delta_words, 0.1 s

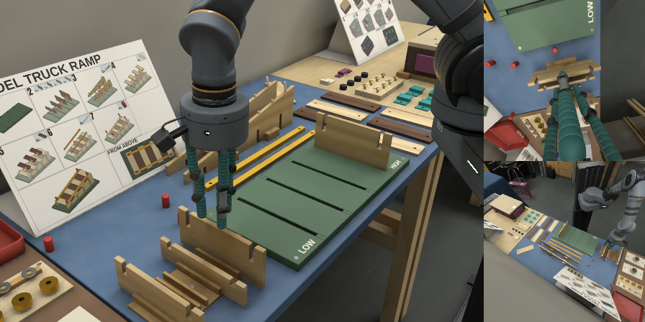R -40 468 647, -1 100 0, 99 1 -16, 34. Base. Camera 572, 0 50 87, 100 0 0

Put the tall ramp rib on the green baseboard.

R down 4 tipaway 0 B500500500
